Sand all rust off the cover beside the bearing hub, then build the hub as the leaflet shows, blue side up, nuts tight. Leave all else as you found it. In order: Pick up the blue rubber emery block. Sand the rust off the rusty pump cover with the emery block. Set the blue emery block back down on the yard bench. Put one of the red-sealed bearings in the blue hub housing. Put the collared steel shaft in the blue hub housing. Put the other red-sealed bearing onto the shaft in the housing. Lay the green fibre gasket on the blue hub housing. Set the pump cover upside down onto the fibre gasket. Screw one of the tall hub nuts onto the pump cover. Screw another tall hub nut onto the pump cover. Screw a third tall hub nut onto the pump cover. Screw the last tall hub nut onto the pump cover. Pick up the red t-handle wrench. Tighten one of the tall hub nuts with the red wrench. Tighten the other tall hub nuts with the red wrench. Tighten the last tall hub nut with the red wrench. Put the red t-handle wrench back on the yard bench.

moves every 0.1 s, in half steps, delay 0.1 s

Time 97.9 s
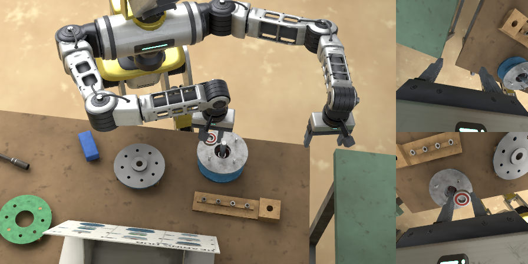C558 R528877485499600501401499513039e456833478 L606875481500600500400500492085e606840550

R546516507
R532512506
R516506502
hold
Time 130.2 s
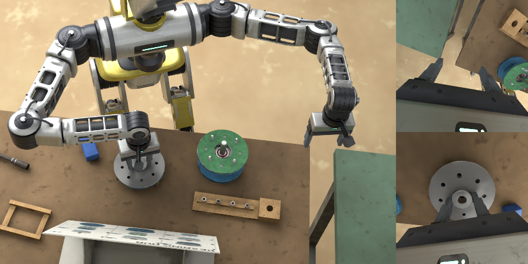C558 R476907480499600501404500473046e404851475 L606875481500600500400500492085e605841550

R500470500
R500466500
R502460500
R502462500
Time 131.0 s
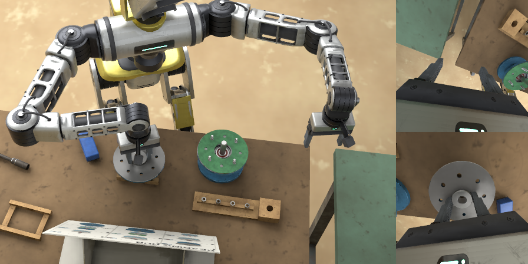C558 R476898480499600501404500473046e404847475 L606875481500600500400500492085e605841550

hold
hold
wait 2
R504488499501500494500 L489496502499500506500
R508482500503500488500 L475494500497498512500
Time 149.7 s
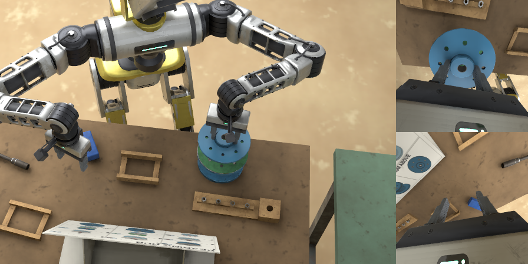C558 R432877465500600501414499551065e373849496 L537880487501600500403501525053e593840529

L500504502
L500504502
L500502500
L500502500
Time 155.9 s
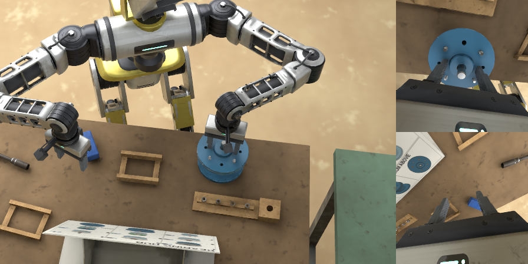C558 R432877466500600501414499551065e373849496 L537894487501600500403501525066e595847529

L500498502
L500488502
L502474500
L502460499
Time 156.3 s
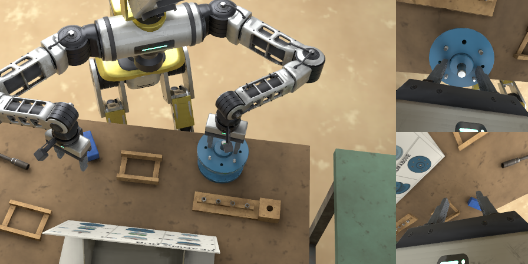C558 R432877466500600501414499551065e373849496 L537892487501600500403501525066e595847529

L500450498
L498452493500494500500
L493460488500488500500
L491480479502480500500
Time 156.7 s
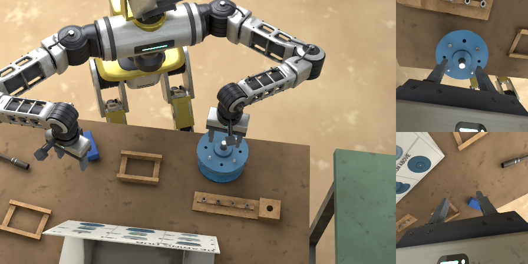C558 R432877466500600501414499551065e373849496 L537881486501600500402501521066e593842528

L489494470500472500500
L487504468500468500500
L485504470500468500500
L486504472500468500500
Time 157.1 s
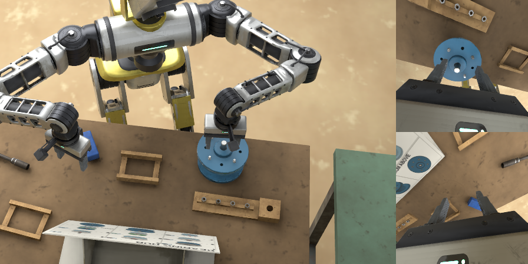C558 R432877466500600501414499551065e373849496 L535881480501600500400501502066e590841525

L488504472500468500490
L489504470500468502500
L487504468500468502491e480492483
L487504468500468500500
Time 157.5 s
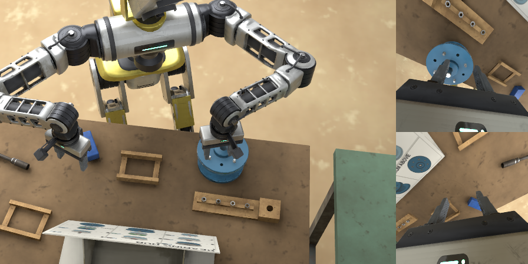C558 R432877466500600501414499551065e373849496 L532882474500600501402500478047e586841521

L487504468498468500490
L487504468498468500500
L489504470500468500491
L487506470500468500500
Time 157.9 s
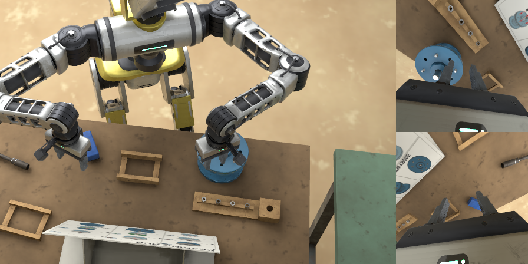C558 R432877466500600501414499551065e373849496 L529883467500600500411500455028e581840517

L487508468500468500500
L489518470500470500500
L489530470498474500500
L489546470498478500500
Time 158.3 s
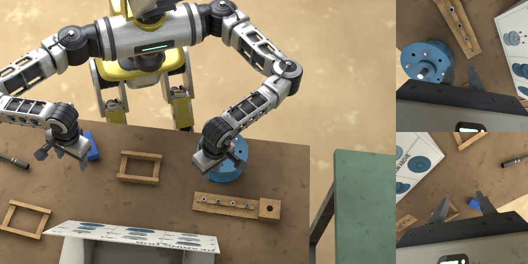C558 R432877466500600501414499551065e373849496 L527886461500600501423500436028e576840513

L491554471500480502500
L490552475500482502500
L491542479500486500500
L491530486500490500500e487508493
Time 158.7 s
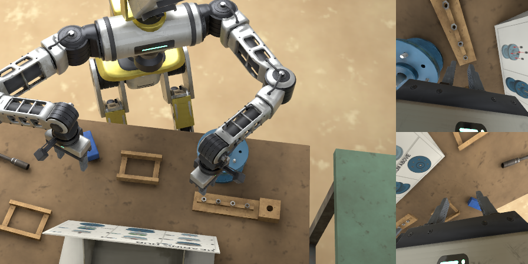C558 R432877466500600501414499551065e373849496 L524896455499600501433500426028e572846510

L494522490498492500500
L495512495
L498506500500498500500
hold
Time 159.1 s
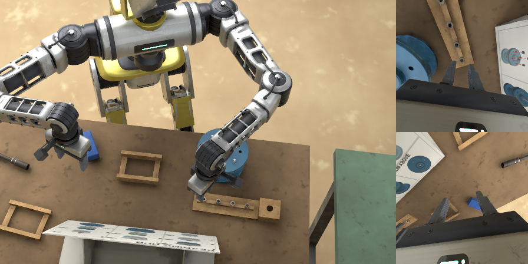C558 R432877466500600501414499551065e372849496 L523900453500600500437500423028e570847508

hold
L500498500
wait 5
L500502498
hold
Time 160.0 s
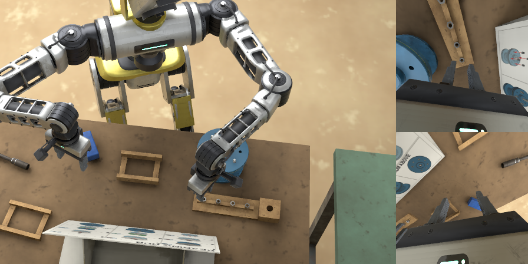C558 R432877466500600501414499551065e372849496 L523900453500600500437500422028e570847508

hold
hold
L500504500
L502510500500500500503
L502518500
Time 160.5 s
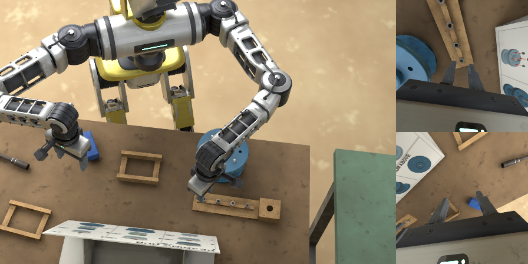C558 R432877466500600501414499551065e372849496 L523901453499600500437500422030e570848508

L502522500500500498496
L500524500
L500524500
L500522500
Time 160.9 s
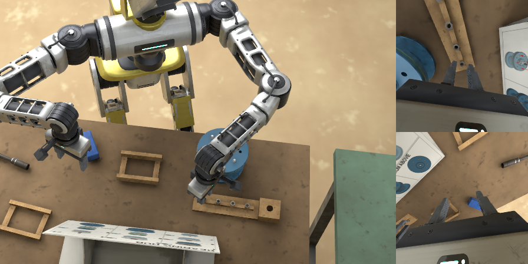C558 R432877466500600501414499551065e372849496 L523905453500600501437501422026e569850508

L502516500
L500512500
L500510500
L500506500500500500503
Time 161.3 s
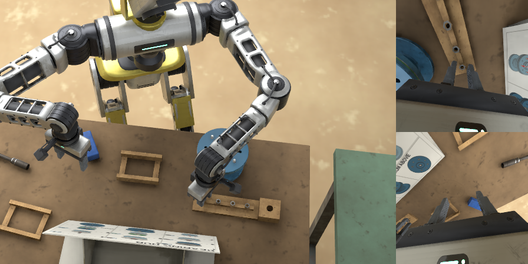C558 R432877466500600501414499551065e372849496 L523909453500600501437501422026e569852508

hold
L500500500500500500495
hold
hold
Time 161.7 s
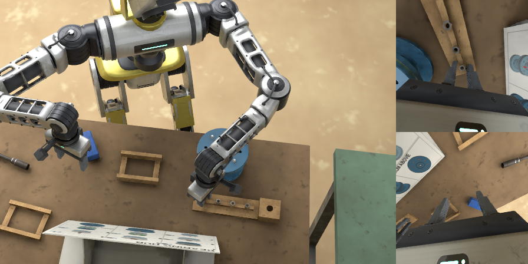C558 R432877466500600501414499551065e372849496 L524909453500600501437501422024e569852508

hold
hold
L500500500500500500476
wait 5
L500486498
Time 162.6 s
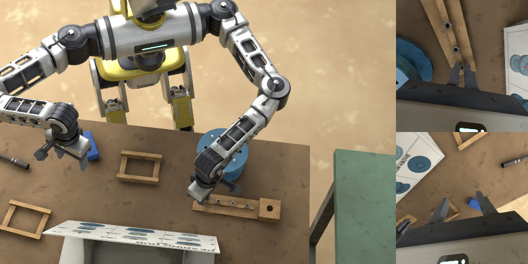C558 R432877466500600501414499551065e372849496 L523909453500600501437501422012e569852508

L500470498
L500454502
L500446508
L504442519e514466510
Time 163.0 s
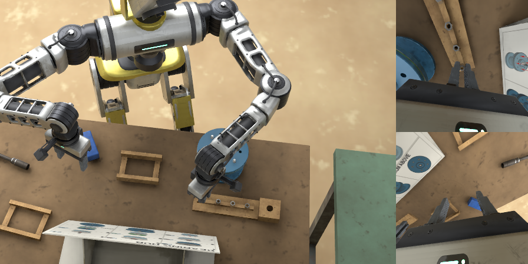C558 R432877466500600501414499551065e372849496 L523904453500600501437501422012e570850508

L505442530
L504444536
L505448538
L509466549
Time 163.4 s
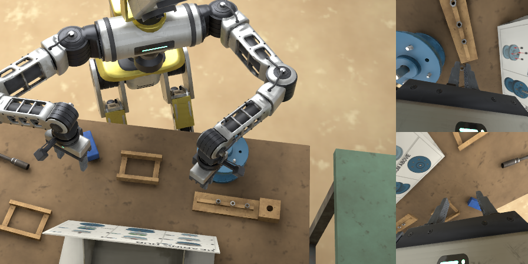C558 R432877466500600501414499551065e373850496 L524891459500600500437500422012e573843511

L512480559
L515488563
L514492561
L510500552
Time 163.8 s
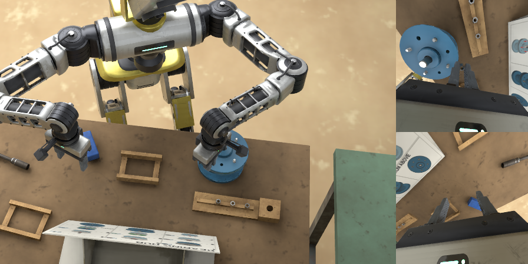C558 R432877466500600501414499551065e373850496 L527886472500600500437500422012e583841518

L505508538e524498520
L501516521
L500518508
L500514502
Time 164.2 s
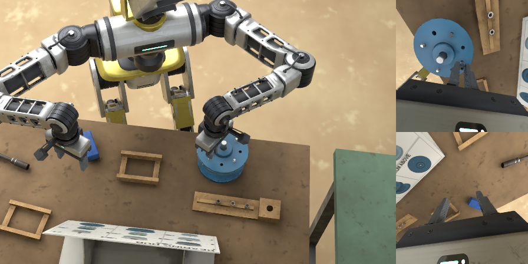C558 R432877466500600501414499551065e373849496 L528888479500600500437501422012e586841521

hold
hold
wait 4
L500502500
L498504500
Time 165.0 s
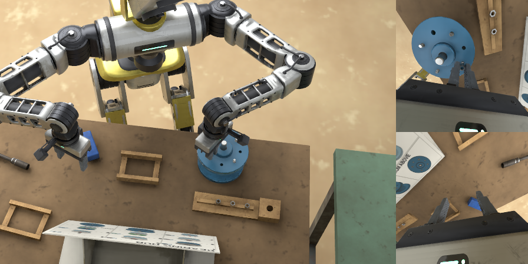C558 R432877466500600501414499551065e373849496 L528889479500600501437501422012e586842520

L496504499
L496504499
L496504501
L496504501
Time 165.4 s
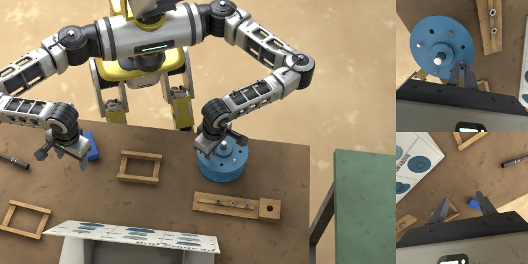C558 R432877466500600501414499551065e373849496 L527890479500600501437501422012e586842520

L496504499
hold
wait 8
L502500500
hold
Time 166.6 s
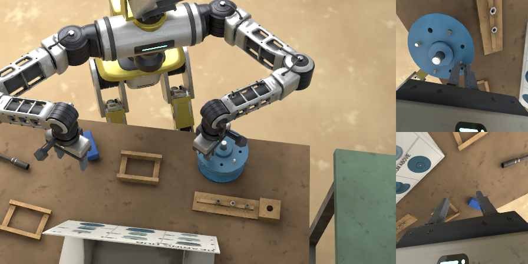C558 R432877466500600501414499551065e373849496 L527890479500600501437501422012e585842520

hold
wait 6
L501502502
L501504502
L502506500
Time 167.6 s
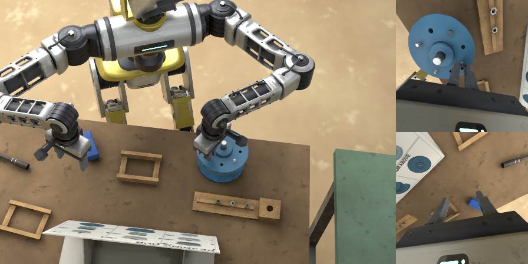C558 R432877466500600501414499551065e373849496 L527891480500600501437501422012e586842520

L500506500
L500506500
L500506500
L500504500
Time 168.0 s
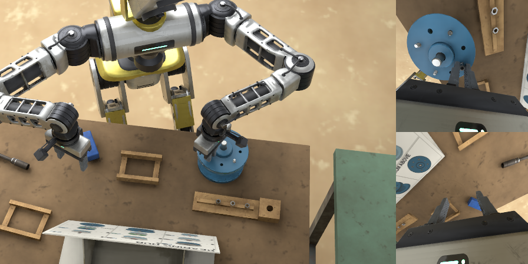C558 R432877466500600501414499551065e373849496 L527892479501600500437501422012e586843520

L500504500
L500504500
L500504500
hold
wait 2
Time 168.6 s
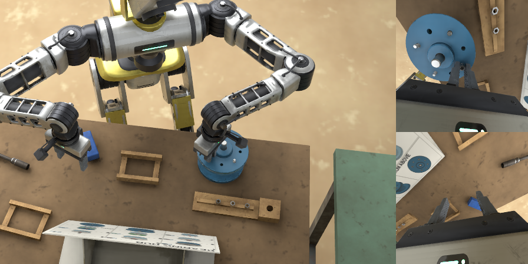C558 R432877466500600501414499551065e373849496 L527892479500600501437501422012e586844520

L500504502500520500500
L500504502500558500500
L500504502500584500500
L500504500500594500500
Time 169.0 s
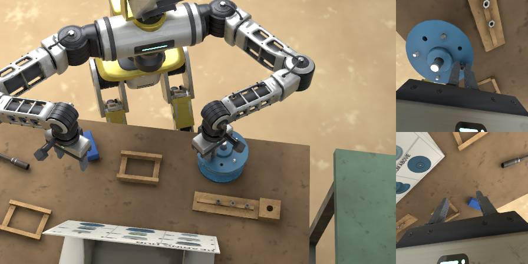C558 R432877466500600501414499551065e373849496 L527892479501600500414500449012e586844520

L500504502500596500500
L500504502502596500500
L500504502502596500500
L500504502500596500500
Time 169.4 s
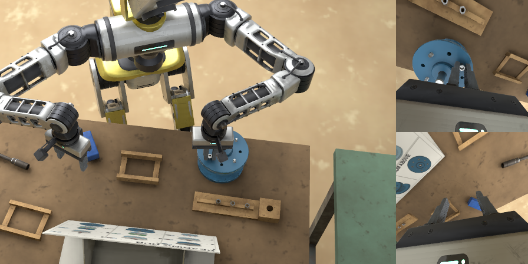C558 R432877466500600501414499551065e373849496 L527892479500600500400500507012e586846520

L500504502500596500500
L500504502502596500500
L500504500500596500500
L500506500500596500500
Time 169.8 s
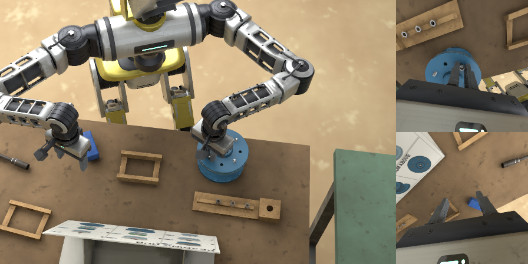C558 R432877466500600501414499551065e373849496 L527892479500600500428500570012e586848520

L500504500500596498500
L500504500500596498500
L500504500500596500500
L500504500500596500500
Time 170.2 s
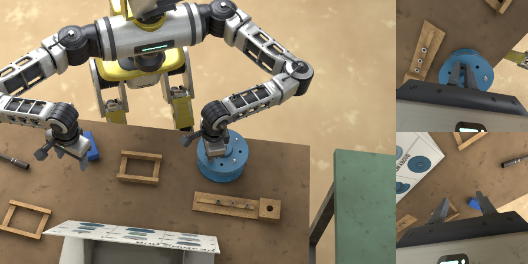C558 R432877466500600501414499551065e373849496 L527893479500600499490501599012e586849519

L500504500500596500500
L500504500500596500500
L500504500500596500500
L500504500500596500500
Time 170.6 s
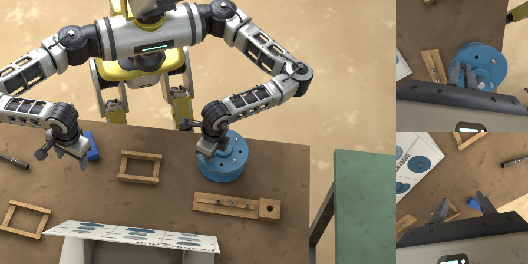C558 R432877466500600501414499551065e373849496 L527893479500600500563501577012e586851519

L500504500500596500500
L500504500500596500500
L500504500500596500500
L500506500500596500500
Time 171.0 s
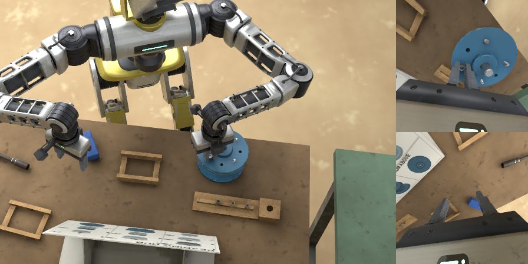C558 R432877466500600501414499551065e373849496 L527893479500600500596501527012e586851519

L500504500500576500500
L500504500500538500500
hold
hold
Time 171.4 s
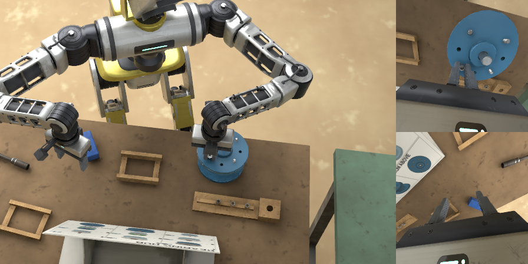C558 R432877466500600501414499551065e373849496 L527893479499600500599501485012e586852519

hold
hold
L500504500500500500505
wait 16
L500500500500500500514
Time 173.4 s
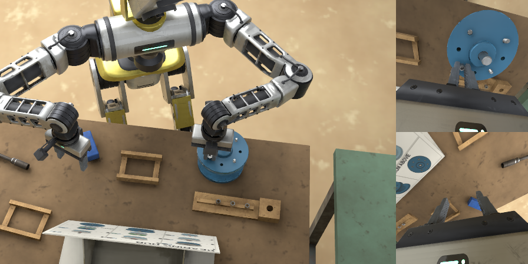C558 R432877466500600501414499551065e373849496 L527893479499600500599500485012e586852519

L500500500500500500509
hold
hold
hold
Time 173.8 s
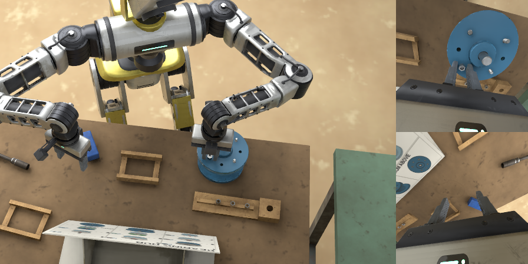C558 R432877466500600501414499551065e373849496 L527893479499600500599500485021e586852519

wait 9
L500500500500486500500
L500500500500462500500
L500500500500444500500
L500500500500438500500
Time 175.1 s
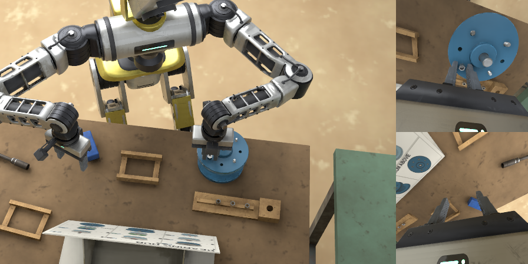C558 R432877466500600501414499551065e373849496 L527893479499600500600501497021e586852519

L500500500500436500500
L500500500500436500500
L500500500500438500500
L500500500500438500500
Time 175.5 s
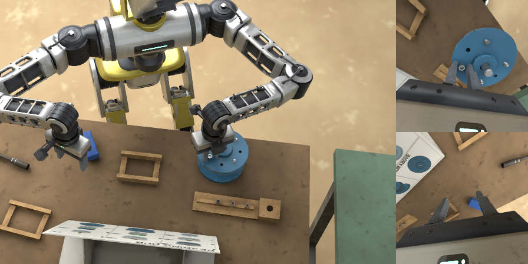C558 R432877466500600501414499551065e373849496 L527893479500600499590501543021e586852519

L500500500500438500500
L500502500500438500500
L500502500500438500500
L500500502500436500500
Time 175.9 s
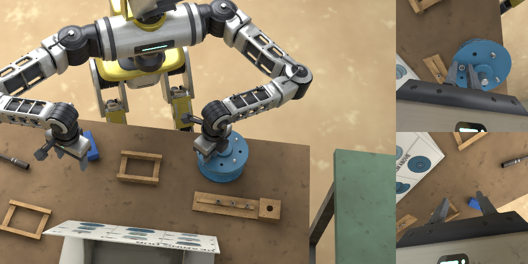C558 R432877466500600501414499551065e373849496 L527893479500600499562501578021e585853519

L498498501500436500500
L500500500500438500500
L500500498500438500500
L500500498500436500500
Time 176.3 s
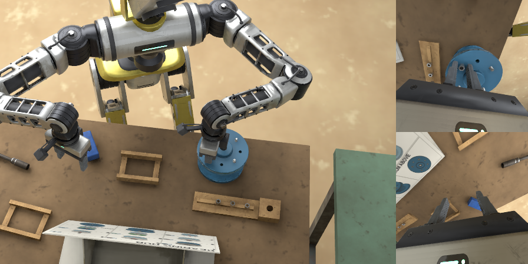C558 R432877466500600501414499551065e373849496 L527893479500600499520501598021e585853519

L500500500500436500500
L500500500500438500500
L500500500500438500500
L500500500500438500500
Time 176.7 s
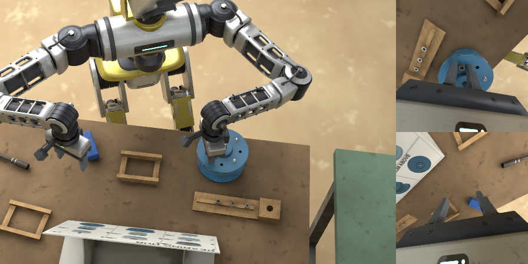C558 R432877466500600501414499551065e373849496 L527893479501600499474501597021e585854519

L500500500500438500500
L500500500500438500500
L502500500500436500500
L502500500500436500500
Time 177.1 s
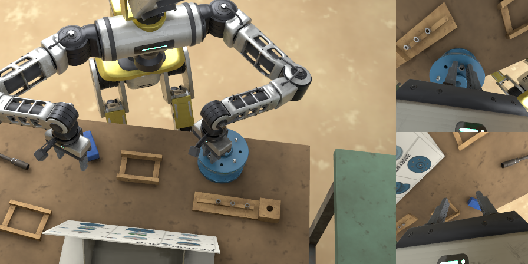C558 R432877466500600501414499551065e373849496 L527893479501600500434501575021e585854519

L500500500500438500500
L500500500500438500500
L500500500500438500500
L500500502500450500500
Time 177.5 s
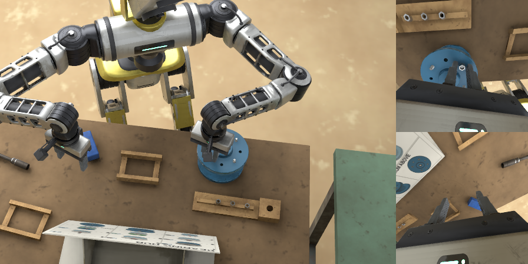C558 R432877466500600501414499551065e373849496 L527893479501600500407501537021e585855519

hold
hold
L500500500500500500500
hold
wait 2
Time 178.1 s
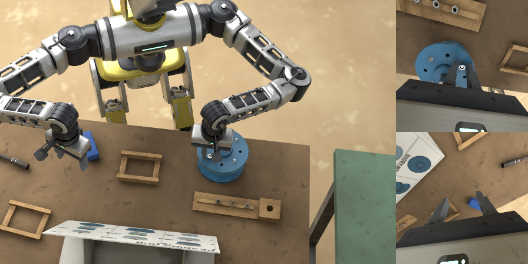C558 R432877466500600501414499551065e373849496 L527893479501600500401501515021e585855519

L499500498
hold
L500500500
hold
L500500500500500502495
hold
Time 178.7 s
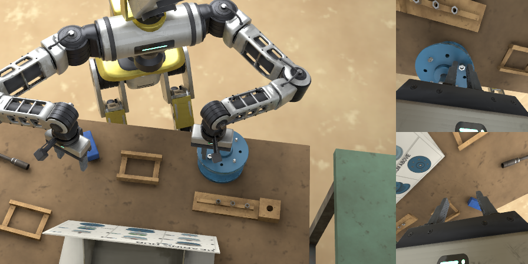C558 R432877466500600501414499551065e373849496 L527893479501600500401501515021e585855519

L500500500500500500495
L500500500500500498495
L500500500500500500496
L500500500500500500496
